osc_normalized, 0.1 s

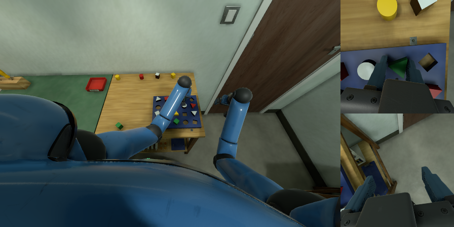R 586 -215 880, 43 0 -90, 0 -100 0, 94. L 613 58 823, 29 1 -96, 2 -100 0, 40. Base. Camera 95 17 1486, 48 13 -87, 25 -97 0

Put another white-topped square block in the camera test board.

[0.000, 0.000, 0.000, 0.000, 0.000, 0.000, -1.00, 0.019, 0.028, 0.071, 0.001, -0.006, -0.007, -0.02, 0.000, 0.000, 0.000]
